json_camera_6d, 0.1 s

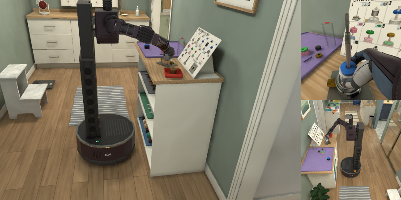R 132 -345 1805, -20 38 90, 96 -11 26, 41, tips 13 12 104, 20 66 105, 4 66 105, -9 36 47, -18 35 42. Base. Camera 1463, 5 -88 -46
{"arm": {"position": [0.132, -0.345, 1.805], "rotation": [-0.197, -0.919, 0.342, 0.959, -0.108, 0.262], "gripper": 0.041, "thumb": [0.013, 0.012, 0.104], "index": [0.020, 0.066, 0.105], "middle": [0.004, 0.066, 0.105], "ring": [-0.009, 0.036, 0.047], "little": [-0.018, 0.035, 0.042]}, "base": [0.000, 0.000, 0.000]}

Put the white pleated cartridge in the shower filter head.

{"arm": {"position": [0.132, -0.342, 1.807], "rotation": [-0.198, -0.919, 0.342, 0.959, -0.109, 0.261], "gripper": 0.026, "thumb": [0.014, 0.035, 0.099], "index": [0.019, 0.054, 0.103], "middle": [0.004, 0.054, 0.102], "ring": [-0.009, 0.036, 0.047], "little": [-0.018, 0.035, 0.042]}, "base": [0.000, 0.000, 0.000]}
